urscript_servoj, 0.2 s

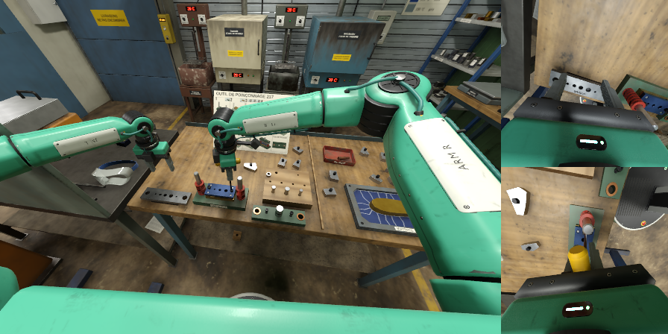R joints 102 3 -107 88 -76 74 -21, 537 102 159, -1 1 -100, -98 -22 1, 19. L joints 93 61 -102 96 -89 80 -140, 596 395 114, -1 -1 -100, 8 -100 1, 68. Torso joints 684. Base. Head 3 46. Camera 137 7 616, 69 3 -72, 5 -100 0
servoj([1.7889, 0.0525, -1.8702, 1.5432, -1.3294, 1.2883, -0.3686]) # right
rq_move(212) # right
servoj([1.6179, 1.0576, -1.7866, 1.6766, -1.5607, 1.3931, -2.4454]) # left
rq_move(98) # left
set_torso([0.684])
set_base([0.000, 0.000, 0.0000])
set_head([0.0510, 0.7980])

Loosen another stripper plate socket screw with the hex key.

servoj([1.8117, 0.0442, -1.8977, 1.5445, -1.3073, 1.2650, 0.0742]) # right
rq_move(229) # right
set_base([0.000, 0.000, 0.0001])
set_head([0.0525, 0.7977])
